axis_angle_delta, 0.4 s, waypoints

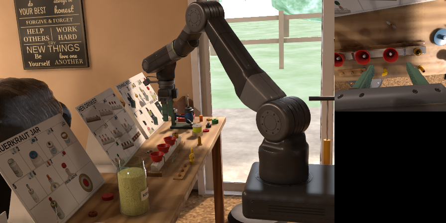R 549 -402 972, 0 0 -100, 5 -100 0, 74. Base. Camera -12 1274 1409, 31 -92 -23, -95 -30 -7

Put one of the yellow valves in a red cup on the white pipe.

position: 0.0 -0.1 3.0; rotation: 0.42 0.90 -0.07 0.1
base: 0.0 0.0 0.0
